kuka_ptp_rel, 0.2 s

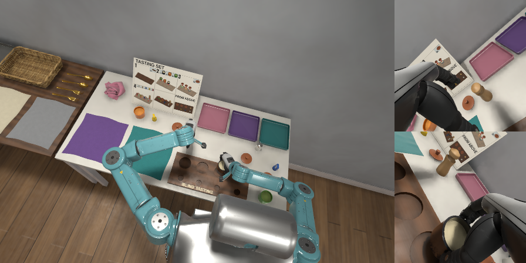R joints 62 23 -83 112 25 -80 68, 434 -4 913, 1 0 -100, 94 34 1, 61, tips 15 8 124, 21 84 125, 4 83 125. L joints 80 52 -67 121 54 -88 63, 491 209 1082, 0 0 -100, -100 0 0, 96, tips 15 12 123, 21 -106 124, 4 -106 125. Torso joints 355. Base. Camera 14 185 2051, 46 -1 -89, 17 -98 10

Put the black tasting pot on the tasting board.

R: PTP_REL {A1 -1.99, A2 -0.37, A3 -1.33, A4 0.91, A5 -2.77, A6 -0.53, A7 1.54}
R: GRIP(46.0)
